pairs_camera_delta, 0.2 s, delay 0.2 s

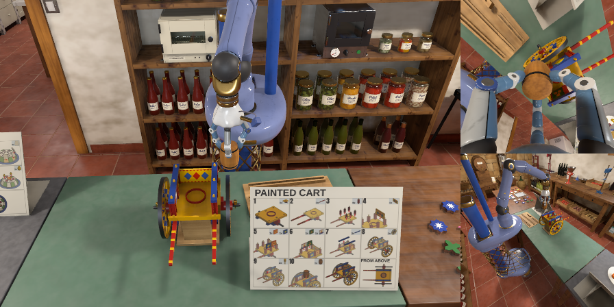R -2 -18 1051, 3 80 60, -90 29 -33, 47, tips 0 -31 146, 27 16 146, -28 17 146. Base. Camera 937, -2 -80 -60

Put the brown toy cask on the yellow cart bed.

position x=-92 y=+36 z=+1 rotation rx=-0.5 ry=-4.3 rz=-2.3 grip=-15 thumb thumb_x=+0 thumb_y=+14 thumb_z=-5 index index_x=-20 index_y=-12 index_z=-9 middle middle_x=+20 middle_y=-11 middle_z=-9 | base forward=+0 left=+0 turn_left=+0.0
